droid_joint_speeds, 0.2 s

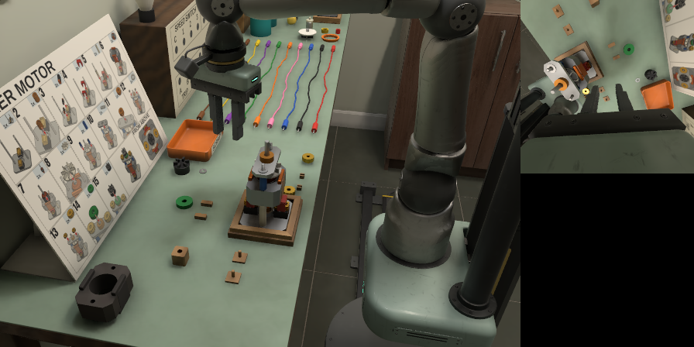R joints -88 4 -70 91 4 88 -52, 419 155 159, 0 1 -100, 94 -33 -1, 30. Torso joints 250. Camera 210 873 597, 17 -80 -58, -98 -20 0

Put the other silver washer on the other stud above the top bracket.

[0.84, 0.61, -0.05, 0.15, 0.55, -0.28, -0.36, 0.72, 0.000]
